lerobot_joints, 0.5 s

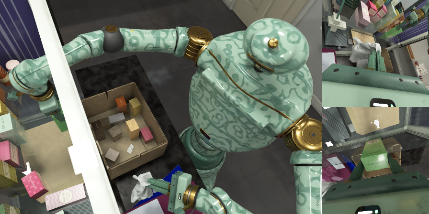R joints 101 38 -84 50 141 -136 -100, 576 -377 424, -13 3 -99, -28 -96 1, 65. L joints 74 47 -74 119 77 -37 59, 486 23 414, 40 -82 -42, -58 -58 57, 3. Torso joints 364. Base. Camera 633 102 1171, -40 -31 -86, -74 66 11
{"right_j1.pos": 101.4, "right_j2.pos": 38.2, "right_j3.pos": -84.3, "right_j4.pos": 50.1, "right_j5.pos": 141.4, "right_j6.pos": -135.6, "right_j7.pos": -100.4, "right_grip.pos": 59, "left_j1.pos": 73.6, "left_j2.pos": 47.2, "left_j3.pos": -74.1, "left_j4.pos": 119.4, "left_j5.pos": 76.6, "left_j6.pos": -36.7, "left_j7.pos": 59.0, "left_grip.pos": 2, "t1.pos": 363.8, "forward.pos": 0.0, "left.pos": 0.0, "turn_left.pos": 0.0}

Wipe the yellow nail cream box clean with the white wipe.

{"right_j1.pos": 102.3, "right_j2.pos": 41.2, "right_j3.pos": -85.1, "right_j4.pos": 56.4, "right_j5.pos": 143.6, "right_j6.pos": -135.9, "right_j7.pos": -96.6, "right_grip.pos": 69, "left_j1.pos": 73.6, "left_j2.pos": 47.2, "left_j3.pos": -74.0, "left_j4.pos": 119.4, "left_j5.pos": 76.5, "left_j6.pos": -36.7, "left_j7.pos": 59.1, "left_grip.pos": 5, "t1.pos": 363.9, "forward.pos": 0.0, "left.pos": 0.0, "turn_left.pos": 0.0}
